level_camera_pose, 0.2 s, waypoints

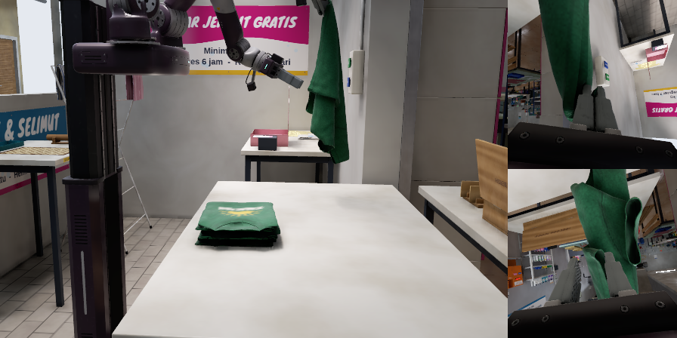R 141 5 1553, 86 48 -19, 22 0 98, 36. L 220 -225 1583, 40 57 71, -76 -23 61, 7. Base. Camera 400, 0 18 98, 100 -1 0
R535501638586548481522500598036 L555444646540557571424477561007 B500500500

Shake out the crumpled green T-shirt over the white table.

R536501638586547479523500597036 L555444646540557572424477561004
